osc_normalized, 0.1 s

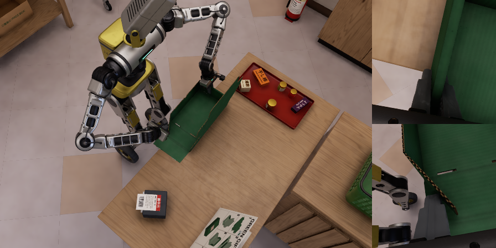R 310 -115 853, -1 71 -71, 100 0 0, 0. L 365 235 843, 26 0 -97, 0 -100 0, 9. Base. Camera 787 -715 2448, -23 38 -90, 81 59 5

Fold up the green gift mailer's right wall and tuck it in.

[0.050, 0.088, 0.004, 0.000, 0.000, 0.000, 1.00, 0.000, 0.000, 0.000, 0.000, 0.000, 0.000, 1.00, 0.000, 0.000, 0.000]
